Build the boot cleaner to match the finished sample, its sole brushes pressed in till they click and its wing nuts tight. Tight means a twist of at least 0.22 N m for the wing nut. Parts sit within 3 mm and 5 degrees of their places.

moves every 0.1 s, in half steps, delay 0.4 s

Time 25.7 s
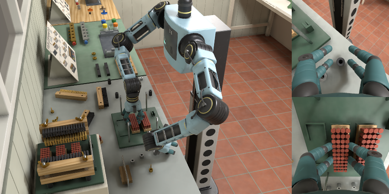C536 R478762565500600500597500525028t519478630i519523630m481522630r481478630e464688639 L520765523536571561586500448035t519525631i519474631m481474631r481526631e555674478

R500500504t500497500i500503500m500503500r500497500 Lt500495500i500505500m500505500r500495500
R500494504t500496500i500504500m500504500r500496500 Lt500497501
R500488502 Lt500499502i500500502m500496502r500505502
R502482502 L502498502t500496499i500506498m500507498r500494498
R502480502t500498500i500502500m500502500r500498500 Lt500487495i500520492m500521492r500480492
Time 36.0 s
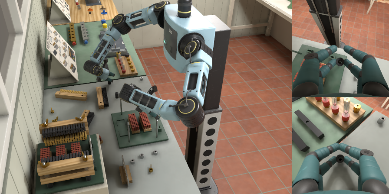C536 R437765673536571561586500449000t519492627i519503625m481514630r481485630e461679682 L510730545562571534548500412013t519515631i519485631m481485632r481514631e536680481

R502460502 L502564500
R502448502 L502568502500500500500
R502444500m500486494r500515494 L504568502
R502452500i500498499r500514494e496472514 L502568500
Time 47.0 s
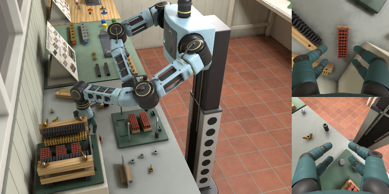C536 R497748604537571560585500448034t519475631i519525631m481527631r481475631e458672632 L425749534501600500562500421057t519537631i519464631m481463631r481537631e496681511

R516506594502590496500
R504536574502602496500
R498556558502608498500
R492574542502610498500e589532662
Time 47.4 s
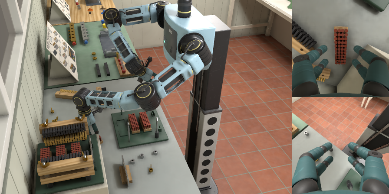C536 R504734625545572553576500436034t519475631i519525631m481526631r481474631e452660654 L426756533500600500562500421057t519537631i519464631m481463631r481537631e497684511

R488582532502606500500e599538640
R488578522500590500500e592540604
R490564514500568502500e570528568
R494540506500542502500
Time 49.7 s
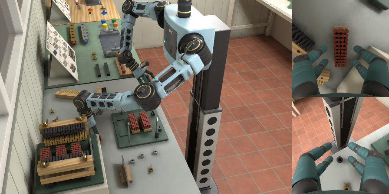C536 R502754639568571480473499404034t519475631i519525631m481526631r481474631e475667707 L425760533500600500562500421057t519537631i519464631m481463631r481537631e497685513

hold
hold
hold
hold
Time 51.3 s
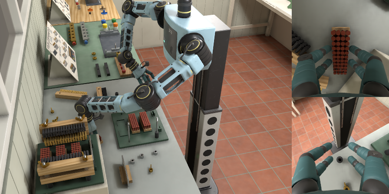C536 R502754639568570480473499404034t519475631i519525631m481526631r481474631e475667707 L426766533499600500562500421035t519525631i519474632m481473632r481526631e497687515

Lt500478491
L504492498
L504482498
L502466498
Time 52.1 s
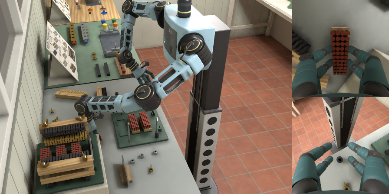C536 R502754639568570480473499404034t519475631i519525631m481526631r481474631e475667707 L426764533499600500562500421029t519522630i519477631m481477631r481522630e497687514

hold
hold
hold
hold
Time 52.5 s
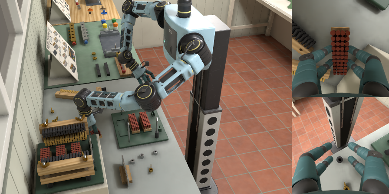C536 R502754639568570480473499404034t519475631i519525631m481526631r481474631e475667707 L426755533499600500562501421028t519522630i519477631m481477631r481522630e498684510

L520484514500536500500
L540472528500572500500
L564468546500600500500
L580472558500610500500
L592480566500616498500
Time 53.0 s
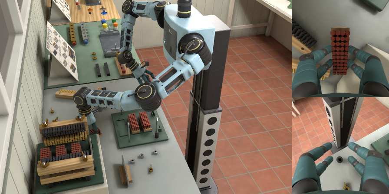C536 R502754639568570480473500404034t519475631i519525631m481526631r481474631e475667707 L426754533499600500562500421028t519522630i519477631m481477631r481522630e498684510

L598486570498618498500
L598492570500618498500
L596494568500618498500
L590498564500618498500
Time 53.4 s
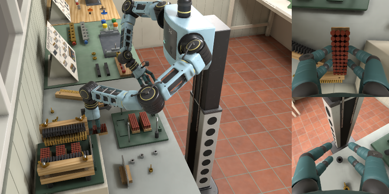C536 R502754639568570480473499404034t519475631i519525631m481526631r481474631e475667707 L434750540499600500519500402028t519522630i519477631m481477631r481522630e502683504

L584500560500616498500
L570506548500612498500
L554510536500602498500
L534510522500572498500
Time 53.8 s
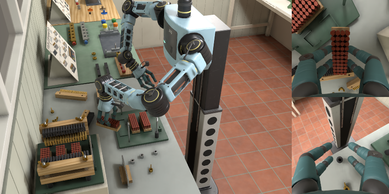C536 R502754639568570480473499404034t519475631i519525631m481526631r481474631e475667707 L449748551499600500452499412028t519522630i519477631m481477631r481522630e505682499

hold
hold
hold
hold
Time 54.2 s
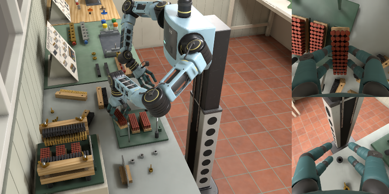C536 R502754639568570480473499404034t519475631i519525631m481526631r481474631e475667707 L461749560499600500408499460028t519522630i519477631m481477631r481522630e506682499

R506516500502500500500 L504510500500500500500
R508534500 L504524500500502500500
R508548500 L504542500
R506548500 L502552500e500514510
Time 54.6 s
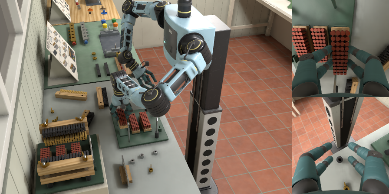C536 R502754639568570480473500404034t519475631i519525631m481526631r481474631e475667707 L463750562500600500403500476028t519522630i519477631m481477631r481522630e505682499

R504538500 L502548500
R502526500 L502538500
R502514500 L504528498
L504522500
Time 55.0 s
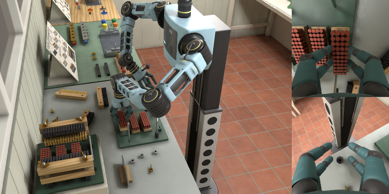C536 R503760639569570481473500404034t519475631i519525631m481526631r481474631e473669705 L464754562500600500403500477028t519522630i519477631m481477631r481522630e505683500

L502514498
L502508500
hold
hold
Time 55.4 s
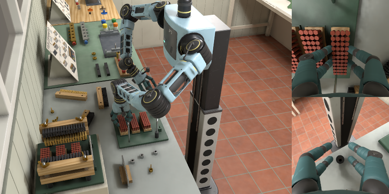C536 R503765639568570481473500404034t519475631i519525631m481526631r481474631e472672703 L463761562500600500403500477028t519522630i519477631m481477631r481522630e505685501

L504500498
L504496498
L504494500
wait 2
Rt500506500i500494500m500494500r500506500 L504498500t500484494i500526489m500525490r500475490
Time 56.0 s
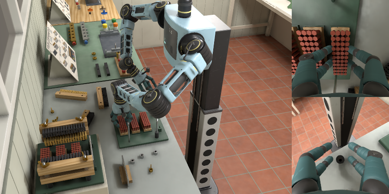C536 R503765639568571481473500404034t519475631i519525631m481526631r481474631e472672703 L463762562500600500403500477028t519522630i519477631m481477630r481522630e506686502

Rt500503499i500497499m500497499r500504499 L504500500t500494499i500509498m500509498r500491498
Rt500509498i500485496m500485496r500515496 Lt500501500i500499500m500499500r500501500
Rt500504500i500495500m500495500r500505500 L502498498t500503500i500497500m500497500r500503500
Rt500503501r500503501 L502492498t500504500i500495500m500495500r500504500
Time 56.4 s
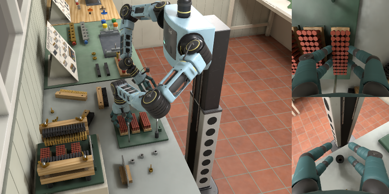C536 R503765639568571481473500404034t519475631i519525631m481526631r481474631e472672703 L463762562500600500403500476028t519522630i519477631m481477630r481522630e506686501

Rt500502501i500499502m500504502r500496502 L502486498
Rt500504499i500494498m500494498r500507498 L502482500
Rt500513495i500480492m500479492r500521492 L502482500t500502500r500502500
Rt500501500i500500501m500497500r500502500 L502482500i500499500m500499500r500502500
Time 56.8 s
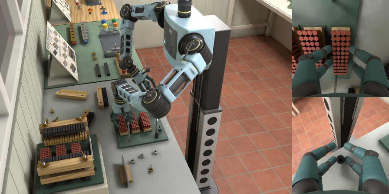C536 R503765639568571481473500404017t519482630i519516630m481517630r481483630e472672703 L464762562500600500403500477034t519525630i519475631m481475631r481525631e506686501

Rt500502500i500497500m500493498r500507498 L502484500i500499500m500499500
R502492500t500495503i500509504m500499501r500500501
R502484500
R502468500t500497501r500501500 L502498498i500499500
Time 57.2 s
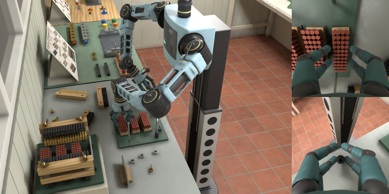C536 R503765639568571481473500404000t519491628i519506627m481515630r481485630e472672703 L463759562500600500403500477040t519528631i519472631m481472631r481528631e506685501

R504456500m500498500 Lt500501500
R504446498r500503499
R504446498m500497499
R502462498r500503499
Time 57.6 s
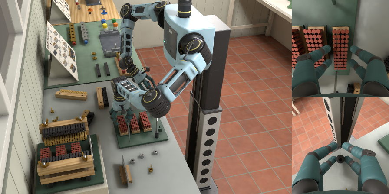C536 R503763639568571481473500404011t519486631i519513631m481516632r481483632e472671704 L463757562500600500403500477041t519529631i519471631m481471631r481529631e505684500

R502480498500500500500r500504499
Rm500497499
Rm500496499
Rr500504499
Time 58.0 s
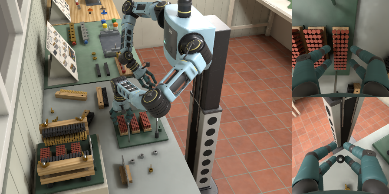C536 R503755639568571481473500404013t519485631i519514631m481516632r481484632e475667707 L463757562500600500403500477043t519529631i519471631m481471631r481529631e505684500

hold
R496492494500480500500 L496490492t500498500i500503500m500503500r500496500
R484478486500444500500r500505498 L482476478t500491499i500515497m500515497r500485497
R466468470500412500500m500496498e405504388 L464462450t500497500i500505499m500505499r500495499
R452462456502394500500m500495498 L448454416t500488497i500517495m500517495r500483495
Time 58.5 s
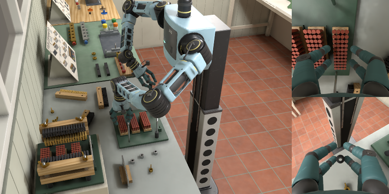C536 R503753639568571481472500404013t519485631i519514631m481516632r481484632e476666708 L463757562500600500403500477043t519529631i519471631m481471631r481529631e505684500

R442460444502386500500r500505498 L447452386t500502501i500496502m500495502r500505502
R440460436502384500500 L457456364i500494502r500507502
R440460430500384500500 L477466352
R442462424500384500500r500506498 L497478346
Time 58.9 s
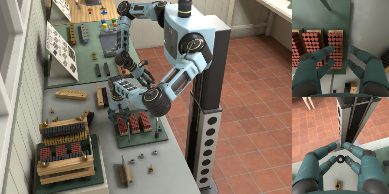C536 R500750637571571503505500400013t519485631i519514631m481516631r481484631e468667700 L460753557500600500403500477029t519524630i519479629m481480629r481520630e506682499

R444464420500382500500 L515488346m500498500
R448466418502382502500m500494498 L533500346
R452466414500382502500e519458338 L547508350
R454468412500382502500e531446350 L561518354
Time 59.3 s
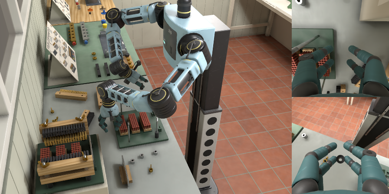C536 R488744627553571547566500425013t519485631i519514631m481516631r481484631e454667671 L453747534500600500403500477033t519525631i519476631m481476631r481524631e511676490

R458468412500382500500 L565522368
R464470412500382500500 L567526388
R470470412500382502500r500507498 L558526414
R474472410500382502500 L546524442498498500500
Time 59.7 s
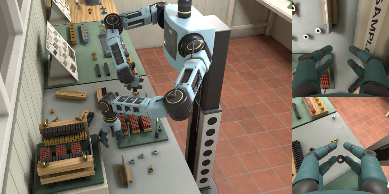C536 R478738614512571570599500483013t519485631i519514631m481516631r481485631e453663643 L458747508499600501403500477035t519526631i519475631m481475631r481525631e525671481

R476474408500382502500m500493498e528462454 L530518466
R480474406500382500500 L516510484
R486476406498382500500
R492476406498382500500e508458494
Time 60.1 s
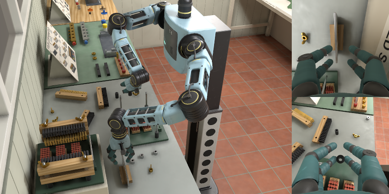C536 R471733598465570562587499549013t519485631i519514631m481516631r481485631e460655624 L469752489500600501403500477035t519526631i519475631m481475631r481525631e538668477

R498478404498380500500e492474516
R502480404500380500500r500507498e486474526
R506482404498380500500m500493498
R508482406498382500500
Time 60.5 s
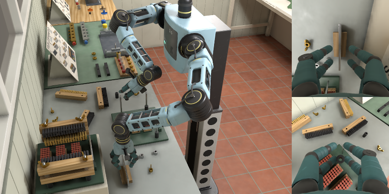C536 R467729581434571527537499593013t519485631i519514631m481515631r481485631e464648617 L471754486500600500403500476035t519526631i519475631m481475631r481525631e541667476

R514484408498382500500m500492498r500508498 L500498502
R518488410498380500500
R520492416500382498500m500492497
R520496426500384498500
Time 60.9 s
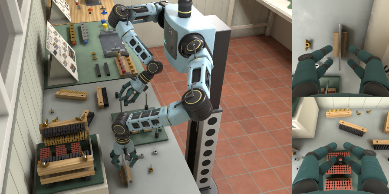C536 R467726563433571479469499595013t519485631i519515631m481515631r481485631e463643619 L471754486500600500403500476035t519526631i519475631m481475631r481525631e541667476

R516500442500394498500r500508497e476504552
R514504460498404498500e474524548
R508504478498428498500e478528538
R504502492496456498500e486518524
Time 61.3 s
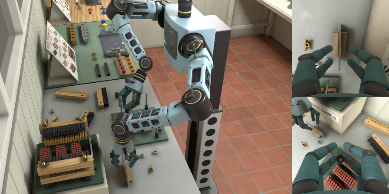C536 R471724546460571442417499555013t519485631i519515631m481515632r481485632e461636626 L471754486500600500403500476035t519526631i519475631m481475631r481525631e541667476

Re494508512
Rr500508496
hold
Rr500509496
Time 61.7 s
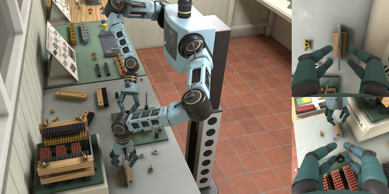C536 R474725539494572431400499508013t519485631i519515631m481515631r481485632e458637633 L471754486500600500403500476035t519526631i519475631m481475631r481525631e541667476

hold
hold
Rr500509497 L500498504
R502500506 L500498506
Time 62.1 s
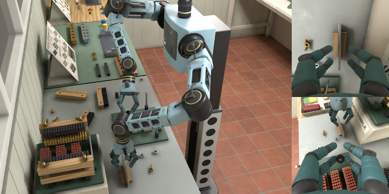C536 R474725539498571430400500503013t519485631i519515631m481515631r481485631e457638634 L471754486500600500403500476035t519526631i519475631m481475631r481525631e541667476

hold
Rm500491496
hold
hold
hold
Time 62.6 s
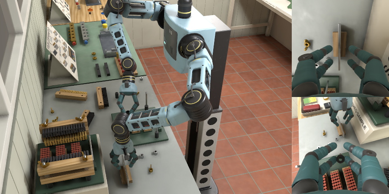C536 R474725539498571429400500503013t519485631i519515631m481515631r481485631e457638634 L471754486500600500403500476035t519526631i519475631m481475631r481525631e541668476

hold
R500502482e504510482 L504516504
R500506466e506518472 L506532504
R500510468m500491497r500510497e504522476 L506544504
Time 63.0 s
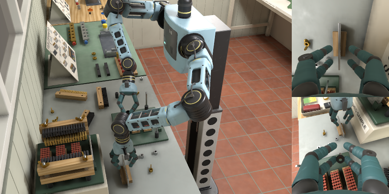C536 R474725539498571429400500503013t519485631i519515631m481515631r481485631e457638635 L471753486500600500403500476035t519526631i519475631m481475631r481525631e541668476

R500512482e500524488 L504544502500502500500
R500518496e494530502 L502536504
R500520504r500510497e494534502 L502524504
Re494526506 L502512504
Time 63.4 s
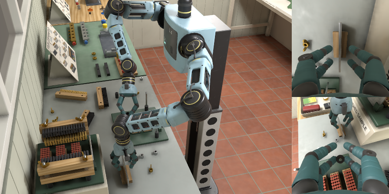C536 R474726535498571430400500503013t519485631i519515631m481515631r481485631e457639633 L471757487500600500403500476035t519526631i519475631m481475631r481525631e540668477

R502508504
hold
hold
Rm500491498
